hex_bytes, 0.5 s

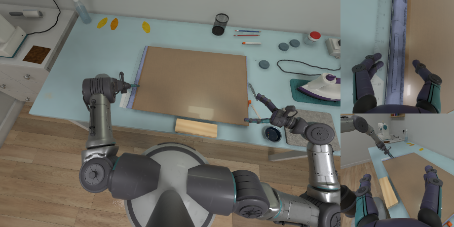R 277 466 205, -80 23 55, 55 -5 83, 83, tips 0 -50 96, 8 49 97, -8 49 97. L -205 732 456, 38 79 48, 93 -34 -16, 49, tips 0 31 96, 8 -30 97, -8 -28 97. Camera 758, 0 93 37, 100 0 0

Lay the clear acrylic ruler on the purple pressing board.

8008008008008008000008008008008008008008008008005167F96308008008006238008008008008008008007EC7F8
